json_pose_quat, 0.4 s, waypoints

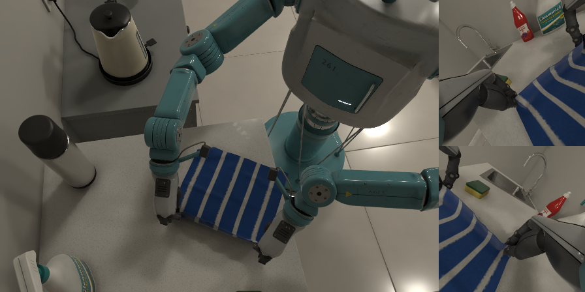R 719 -145 946, 5 18 -98, 91 39 12, 0, tips 15 40 125, 21 48 125, 4 47 125. L 664 64 948, 14 -12 -98, -99 -12 -12, 0, tips 12 -47 124, 22 -50 125, 3 -50 126. Camera 829 36 1749, -37 -23 -90, -58 82 3
{"right": {"position": [0.719, -0.145, 0.946], "rotation": [0.028, -0.544, -0.834, -0.090], "gripper": 0.000, "thumb": [0.015, 0.040, 0.125], "index": [0.021, 0.048, 0.125], "middle": [0.004, 0.047, 0.125]}, "left": {"position": [0.664, 0.064, 0.948], "rotation": [0.002, -0.742, 0.664, -0.091], "gripper": 0.000, "thumb": [0.012, -0.047, 0.124], "index": [0.022, -0.050, 0.125], "middle": [0.003, -0.050, 0.126]}}

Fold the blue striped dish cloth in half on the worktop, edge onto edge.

{"right": {"position": [0.738, -0.140, 0.931], "rotation": [0.034, -0.549, -0.831, -0.076], "thumb": [0.021, 0.081, 0.101], "index": [0.017, 0.021, 0.109], "middle": [0.006, 0.033, 0.117]}, "left": {"position": [0.683, 0.068, 0.932], "rotation": [-0.010, -0.745, 0.661, -0.082], "thumb": [0.021, -0.083, 0.101], "index": [0.018, -0.022, 0.109], "middle": [0.005, -0.037, 0.117]}}
